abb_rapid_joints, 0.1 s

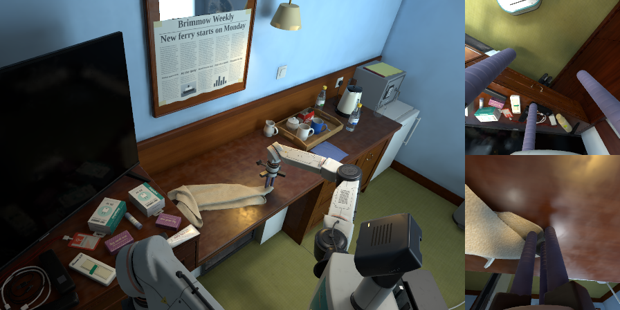R joints 78 117 88 83 69 93 -73, 231 -832 15, -1 0 -100, 18 -98 0, 18. L joints 152 21 51 71 10 -129 82, 574 147 481, 0 0 -100, 0 100 0, 116. Torso joints 650. Camera 453 425 1205, 0 -78 -62, -99 -7 9
T_ROB_R: MoveAbsJ [77.9,116.7,87.5,82.8,69.3,92.7,-73.1], vmax, fine, tool0;
T_ROB_R: g_MoveTo 18.5;
T_ROB_L: MoveAbsJ [151.7,21.4,51.2,71.3,10.3,-128.6,81.9], vmax, fine, tool0;
T_ROB_L: g_MoveTo 116.0;
Set_torso [649.6];

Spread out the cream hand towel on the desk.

T_ROB_R: MoveAbsJ [77.9,116.6,87.3,82.5,69.4,92.7,-73.2], vmax, fine, tool0;
T_ROB_R: g_MoveTo 9.5;
T_ROB_L: MoveAbsJ [151.7,21.3,51.2,71.2,10.4,-128.7,81.9], vmax, fine, tool0;
